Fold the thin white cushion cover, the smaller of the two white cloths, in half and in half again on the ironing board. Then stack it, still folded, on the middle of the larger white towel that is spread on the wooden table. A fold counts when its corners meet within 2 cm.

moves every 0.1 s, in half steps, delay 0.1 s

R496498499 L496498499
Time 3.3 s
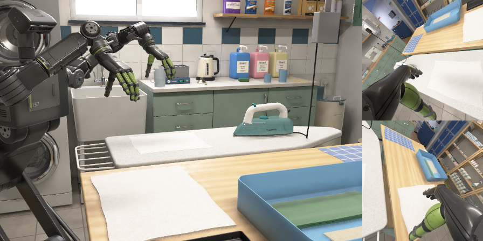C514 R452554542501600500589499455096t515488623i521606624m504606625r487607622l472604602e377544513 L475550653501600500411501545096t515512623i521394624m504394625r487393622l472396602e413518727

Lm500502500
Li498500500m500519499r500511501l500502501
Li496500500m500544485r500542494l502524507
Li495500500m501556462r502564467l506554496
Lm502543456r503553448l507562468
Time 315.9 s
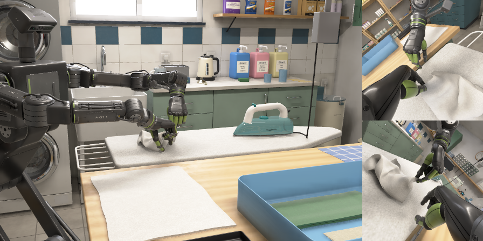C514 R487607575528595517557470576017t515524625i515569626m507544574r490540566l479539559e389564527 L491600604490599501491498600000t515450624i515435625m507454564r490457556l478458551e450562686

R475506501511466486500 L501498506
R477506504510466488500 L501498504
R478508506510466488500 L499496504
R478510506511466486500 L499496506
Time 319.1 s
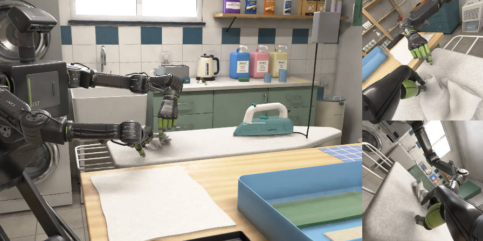C514 R466610575521585548494452588017t515524625i515569626m507544574r490540566l479539559e386577528 L482602601490600501509500600000t515450624i515435625m507454564r490457556l478458551e450565685

R516482501494528511500 L509496506500482502500
R520482500494530511500 L511496506500482500500
R526484501496530511500 L513496507500482500500
R528486501496532511500 L513496507500482502500
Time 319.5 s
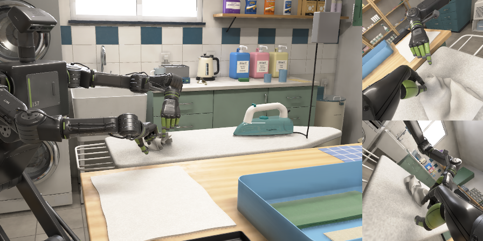C514 R470608575523589540516456588020t515523625i515571626m507544574r490540566l479539559e384576524 L484602602489599499496500600000t515450624i515435625m507454564r490457556l478458551e449565688

R528488503494534511500e503476493 L513496507500480502500
R528490501492534511500 L513498507500480500500e498494510
R528492501494534511500 L511498506500480500500e498492510
R528492503493534513500 L513498507500480500500
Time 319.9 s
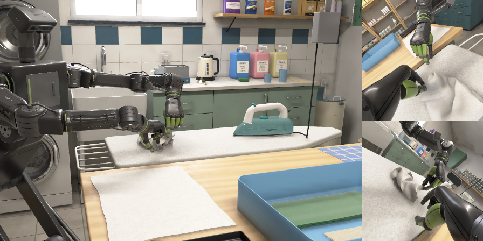C514 R477606575523593529541463583020t515523625i515571626m507544574r490540566l479539559e385571523 L488602604488599497482500598000t515450624i515435625m507454564r490457556l478458551e449564690

R528494501493534513500 L513502507500480502500
R530494502494534511500 L511502506500480502500
R530496502494534511500 L511502506500480500500
R530496504494532511500 L511502504500480500500
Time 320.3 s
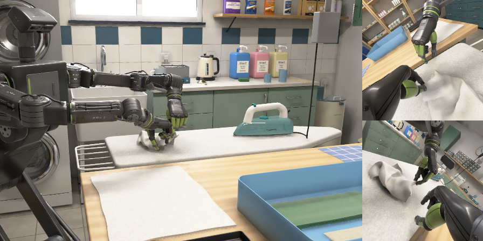C514 R484605575521596520564472571020t515523625i515571626m507544574r490540566l479539559e388564525 L491603605487599495467500594000t515450624i515435625m507454564r490457556l478458551e448564692

R528496501494532511500 L511504504500480502500
R526498501494532511500 L509506504500482502500
R522498500494530511500 L506504503500484500500
R514496501495524507500 L504502503500486500500
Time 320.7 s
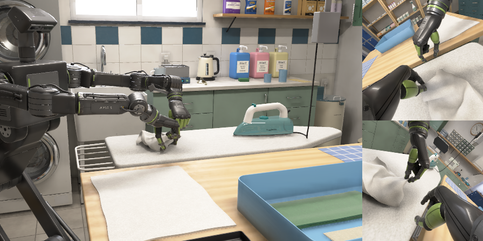C514 R491606575515598511582481555020t515523625i515571626m507544574r490540566l479539559e392558531 L494604606487599493454500589000t515450624i515435625m507454564r490457556l478458551e448564693

R506496501497514504500e509480516 L500498502500490500500
L498498500
hold
hold
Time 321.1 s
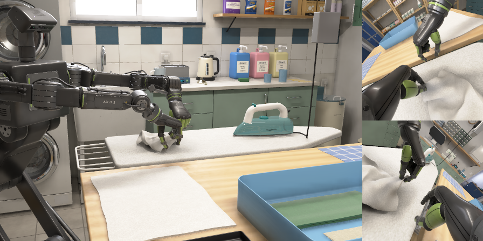C514 R492605575513599508587485548020t515523625i515571626m507544574r490540566l479539559e394553534 L495604607487599492449500586000t515450624i515435625m507454564r490457556l478458551e448563694

hold
hold
R494492501504512503500t500495500i500505500
R491486504507522505500 L496496499498500502500
R486484511511528506500 L498496500497500504500
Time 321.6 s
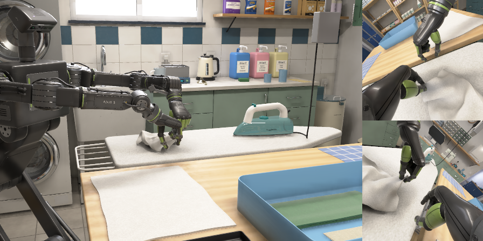C514 R492605576513599508588485545021t515522625i515572626m507544574r490540566l479539559e394552534 L495604606487599492449500586000t515450624i515435625m507454564r490457556l478458551e448564694

R482486517511530506500 L498498500497500504500
R480490521513532509500 L496498499497500504500
R479492523513532509500 L498498500497500504500
R477496522513534509500e499458514 L498498500499500504500
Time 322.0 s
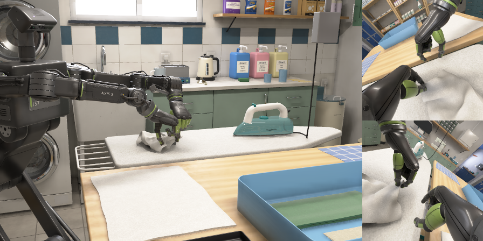C514 R489603579510599514596487523027t515518625i515576626m507544574r490540566l479539559e393545533 L495604606484598490449501586000t515450624i515435625m507454564r490457556l478458551e448564694

R478498520513534507500e501462516 L498498500499500504500
R478500520515536507500e501474515 L498496500497500504500
R478502520515536509500e502492509 L498496500497500504500
R478502520515534509500e503498507 L498498500497500504500
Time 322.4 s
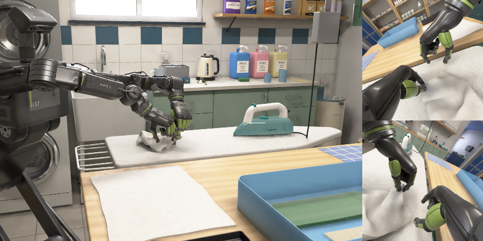C514 R485603584509597521600491497027t515518625i515576626m507544574r490540566l479539559e393537536 L495604606481598489449500586000t515450624i515435625m507454564r490457556l478458551e448565694

R478506520513534509500 L498498500497500504500
R480508519513532509500 L498498500497500504500
R482508517513532507500 L498496500497500504500
R486510511511530506500 L496498499499500504500
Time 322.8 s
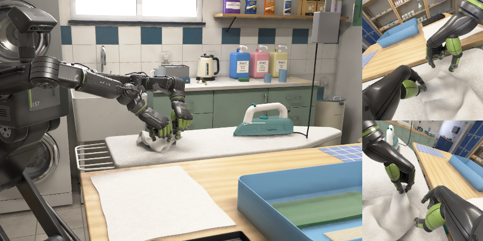C514 R481604588509595528596499471027t515518625i515576626m507544574r490540566l479539559e393535538 L495604606478597487449500586000t515450624i515435625m507454564r490457556l478458551e448565694

R491510504509526506500 L496498499499500504500
R496506501505514505500
hold
hold
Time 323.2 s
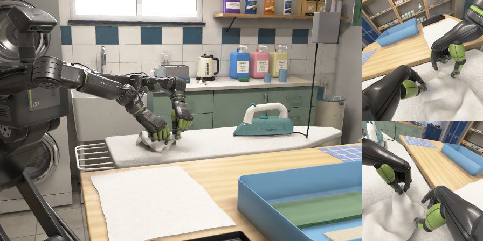C514 R480607590511594533589505455027t515518625i515576626m507544574r490540566l479539559e394536540 L495604606476596486449500586000t515450624i515435625m507454564r490457556l478458551e448566693

hold
R501520494
R504540491
R503536494e507540497
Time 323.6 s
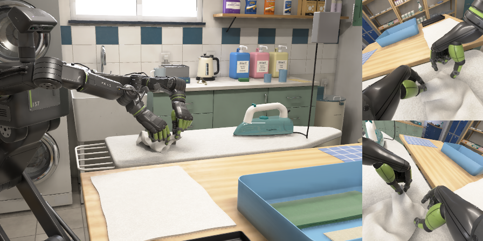C514 R480608590511594533589506455027t515518625i515576626m507544574r490540566l479539559e395537540 L494604606476596486449500586000t515450624i515435625m507454564r490457556l478458551e448566693

R500520498
R496508497
R496504499
R496502499
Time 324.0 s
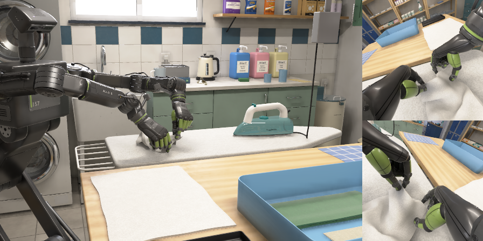C514 R481614589510594533589506455027t515518625i515576626m507544574r490540566l479539559e396543539 L495604606476596486449500586000t515450624i515435625m507454564r490457556l478458551e448566693

hold
hold
R496502499496500489500i499500500
R494502501492500480500e499510494
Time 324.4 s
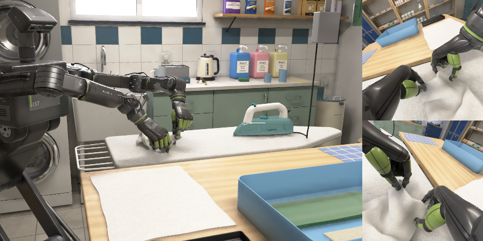C514 R481614589512594532589504455027t515518625i516576625m507544574r490540566l479539559e396543539 L495604607476596486449500586000t515450624i515435625m507454564r490457556l478458551e448566693

R494500501493500484500
hold
hold
Rt499500500
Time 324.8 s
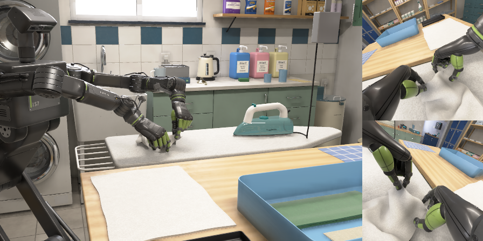C514 R481614589520594529589495455028t516517625i515576625m507544574r490540566l479539559e395543538 L494604607476596486449500586000t515450624i515435625m507454564r490457556l478458551e448566693

hold
R498504500503500507500t498500500
R498504500506500511500t499505500i501494500
R496502501t499505500i500494500
R493502503502500502500
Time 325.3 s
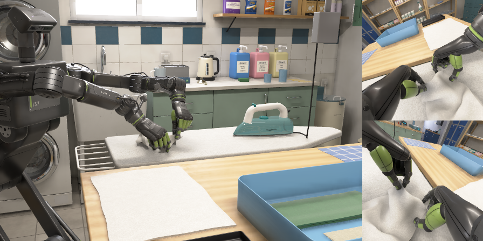C514 R481615589516594531589500455026t515518625i515575626m507544574r490540566l479539559e395544538 L495604607476596486449500586000t515450624i515435625m507454564r490457556l478458551e448566693

R491502502t500505500i500494500
R489502502t500505500i500494500
R487502504t500505500i500493500
R489502504t500505500i500493500
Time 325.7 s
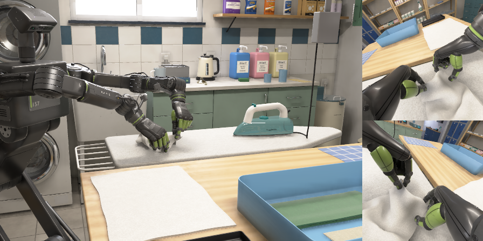C514 R480615590515594531589501455018t515524625i515570626m507544574r490540566l479539559e395543538 L495604606476596486449500586000t515450624i515435625m507454564r490457556l478458551e448566693

R489502504t500505500i501493500
R489502504t500505500i501492500
R489502504t500505500i501491499
R489502504t499505500i500491499
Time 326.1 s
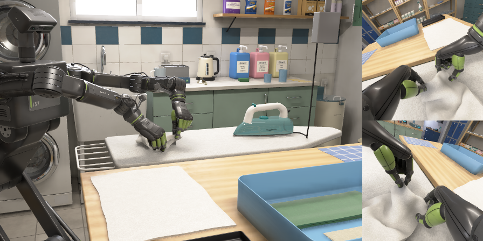C514 R479614590515594531589501455009t515530625i516564626m507544574r490540566l479539559e395543537 L495604606476596486449500586000t515450624i515435625m507454564r490457556l478458551e448566693

R489502504t500505500i501491499
R489500504t499505500
R489500504t500505500i501494500
R489500504t499505500i500494499
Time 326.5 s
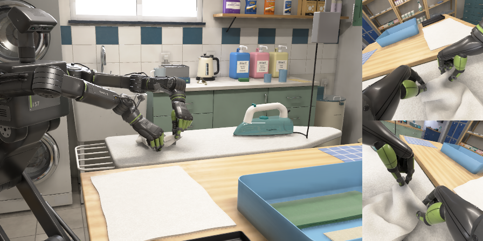C514 R477615591515594531589501455000t516536625i516555626m507544574r490540566l479539559e395543537 L494604606476596486449500586000t515450624i515435625m507454564r490457556l478458551e448566693

R489500502t499506499i500495499
R491500502t499509499i500498499
hold
R494502501t501510497i502490497
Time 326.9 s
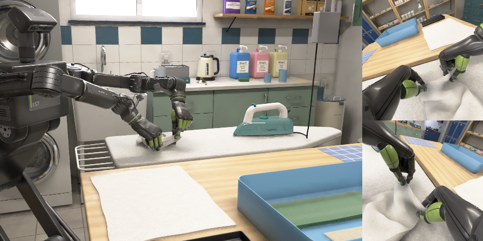C514 R476614592515594531589501455000t515537626i516554626m507544574r490540566l479539559e395542537 L494604606476596486449500586000t515450624i515435625m507454564r490457556l478458551e448566693

R494502501t501516494i503484494m500500497r500500498l500500497
Rt502521492i504479492r500500497 Lt501486494
Rm500500497l501500497
Rm500500497r500500497l501501498
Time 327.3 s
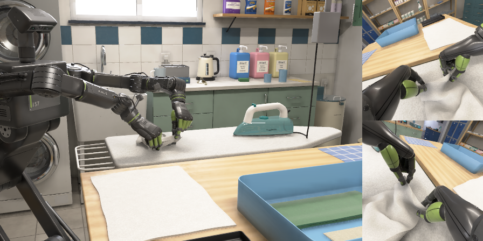C514 R476614592515594531589501455000t515539625i516554626m507544572r490540564l479539557e395542537 L494605606476596486449500586000t515450624i515435625m507454564r490457556l478458551e448566693

Rm500500497r500500497l501501498
Rm500500497l500500498
R494500499m500500497r500500497l500500498 L500494502
R492490498500502500500m500500497l500500498 L495486505500496500500
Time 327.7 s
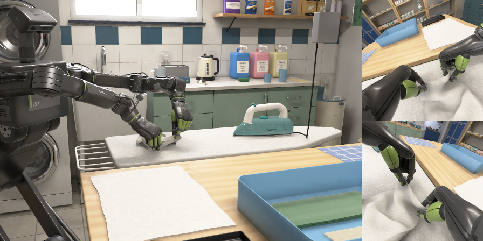C514 R476614592515594532589501455000t515539625i516554626m507544568r491540561l479540555e395542537 L494605606476596486449500586000t515450624i515435625m507454564r490457556l478458551e448566693

R488476500502504498500m500500497r500501497l500501498e494480497 L492476509500492498500
R486458499505506497500m500500497l500501498 L487466514500490498500
R484446497505506497500m500501498 L482456517500488500500e493474527
R484440497505506497500m500501498r499501499l500501499 L482452519500484500500
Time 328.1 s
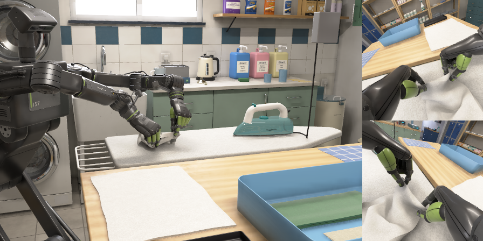C514 R475609592517593533588500452000t515539625i516554626m507544565r491540558l479541552e393539536 L493601608477596485446500584000t515450624i515435625m507454564r490457556l478458551e447564696

R482436499505506497500 L480446519500482500500
R482432499505502497500r499501499 L476442520500482500500
R482436497502496498500r500502499e480466486 L476444518500482500500
R486458497e487478491 L486462511500488498500
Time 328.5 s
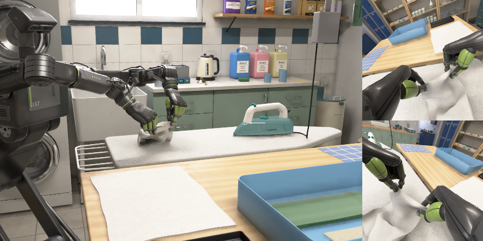C514 R472596593521591535586500449000t515539625i516554626m507545563r490541557l478542551e390532533 L488591612478596482436500577000t515450624i515435625m507454564r490457556l478458551e445559703

R493482497502498500500e494490497
hold
R499500496500500500500
hold
